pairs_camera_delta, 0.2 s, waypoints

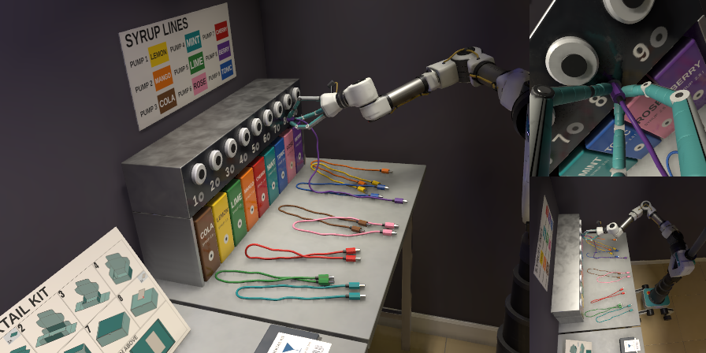R 98 -204 1822, -77 25 59, 54 76 37, 10, tips 0 -14 196, 7 7 197, -7 7 197. Base. Camera 1681, -10 -91 -41

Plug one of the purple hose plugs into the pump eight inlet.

position x=+4 y=+1 z=+1 rotation rx=-0.8 ry=+0.6 rz=-0.4 grip=+38 thumb thumb_x=+0 thumb_y=+30 thumb_z=-12 index index_x=-39 index_y=-26 index_z=-25 middle middle_x=+40 middle_y=-26 middle_z=-25 | base forward=+1 left=+0 turn_left=+0.0
